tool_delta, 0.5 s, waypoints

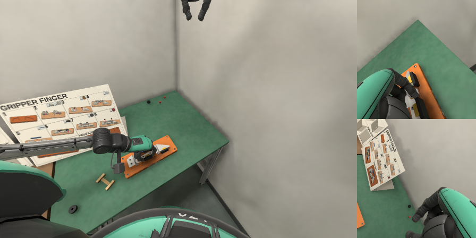R 43 36 404, 0 100 0, -91 0 42, 7, tips 16 31 125, 15 63 125, 6 43 74, -10 41 66, -21 39 59. L -141 508 248, 0 100 0, -85 1 -52, 23, tips 15 -20 125, 15 -70 125, 7 -45 63, -10 -43 56, -22 -42 51. Base. Camera 568, 0 73 69, 100 0 0

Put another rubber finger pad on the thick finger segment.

R500500500500500500499t500500500i500500500m500500500r500500499l500500500 L498499502500500500485t501487497i501511497m500500500r500500500l501501500 B500500500
